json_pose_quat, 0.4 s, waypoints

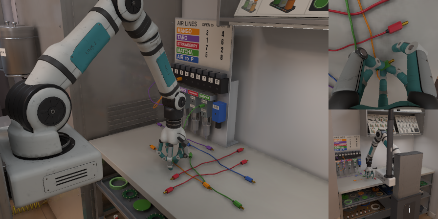R 549 115 30, -1 0 -100, -40 92 1, 12, tips 0 -8 128, 43 -14 147, 6 13 133, -12 16 145, -12 -4 148. Base. Camera -85 -710 594, 55 77 -32, 81 -58 0
{"arm": {"position": [0.549, 0.115, 0.030], "rotation": [0.004, 0.206, -0.979, -0.002], "gripper": 0.012, "thumb": [0.000, -0.008, 0.128], "index": [0.043, -0.014, 0.147], "middle": [0.006, 0.013, 0.133], "ring": [-0.012, 0.016, 0.145], "little": [-0.012, -0.004, 0.148]}, "base": [0.000, 0.000, 0.000]}

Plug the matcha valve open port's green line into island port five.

{"arm": {"position": [0.549, 0.115, 0.029], "gripper": 0.000, "thumb": [0.000, 0.004, 0.117], "index": [0.043, -0.014, 0.146], "middle": [-0.001, -0.006, 0.117], "ring": [-0.009, 0.012, 0.145], "little": [-0.001, 0.000, 0.140]}}
